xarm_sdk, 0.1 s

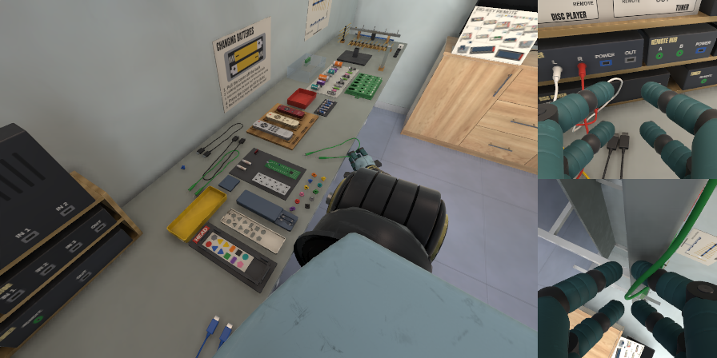R 203 -840 788, 62 -72 -30, 44 1 90, 6, tips 18 -11 131, 19 11 131, -19 11 131, -19 -10 131. L 366 423 1009, 94 -17 -31, -18 -98 0, 20, tips 19 18 131, 19 -18 131, -19 -18 131, -19 19 131. Base. Head -54 49. Camera 96 -64 1427, 38 -54 -75, -81 -58 0
right.set_servo_cartesian([203.1, -839.6, 787.7, 108.6, 18.9, 46.8])
right.set_gripper_position(43)
right.move_thumb(18.1, -11.2, 130.9)
right.move_index(18.6, 10.7, 131.2)
right.move_middle(-18.6, 10.7, 131.0)
right.move_ring(-18.6, -10.4, 131.1)
left.set_servo_cartesian([365.6, 422.9, 1008.5, -179.3, -71.9, -10.9])
left.set_gripper_position(152)
left.move_thumb(18.5, 18.1, 131.2)
left.move_index(18.6, -18.1, 131.1)
left.move_middle(-18.6, -18.3, 130.9)
left.move_ring(-18.6, 18.6, 131.0)
base.move(0.0, 0.0, 0.0)
head.move(-54.4, 48.7)

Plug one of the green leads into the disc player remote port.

right.set_servo_cartesian([203.0, -839.8, 787.8, 108.6, 18.9, 46.8])
right.set_gripper_position(0)
right.move_thumb(18.1, -6.2, 130.9)
right.move_index(18.6, 6.1, 131.4)
right.move_middle(-18.6, 5.7, 131.0)
right.move_ring(-18.6, -5.4, 131.1)
left.set_servo_cartesian([365.5, 422.9, 1008.5, -179.3, -71.8, -10.9])
left.set_gripper_position(154)
left.move_thumb(18.5, 17.5, 131.4)
left.move_index(18.6, -18.4, 131.2)
left.move_middle(-18.6, -18.8, 131.1)
left.move_ring(-18.6, 18.5, 131.1)
